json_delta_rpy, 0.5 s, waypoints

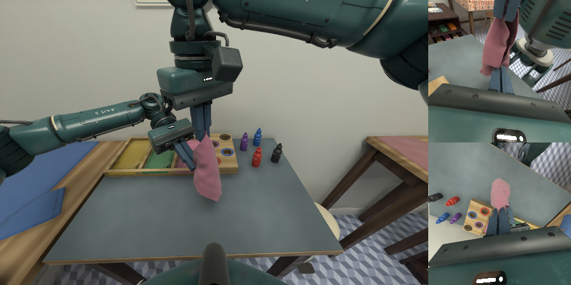R 352 23 239, 0 -1 -100, -65 76 -1, 2. L 361 51 143, -68 -60 -42, -66 75 0, 2. Base. Head 0 37. Camera 116 0 396, 80 0 -60, 0 -100 0

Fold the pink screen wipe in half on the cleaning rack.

{"right": {"position": {"x": -1.2, "y": -0.1, "z": 0.0}, "rotation": {"roll": 1.6, "pitch": -1.0, "yaw": -21.1}, "grip": 0.00}, "left": {"position": {"x": 8.6, "y": 4.4, "z": 3.9}, "rotation": {"roll": 1.1, "pitch": -1.4, "yaw": 0.0}, "grip": 0.00}, "base": {"forward": 0.0, "left": 0.4, "turn_left": 0.0}}
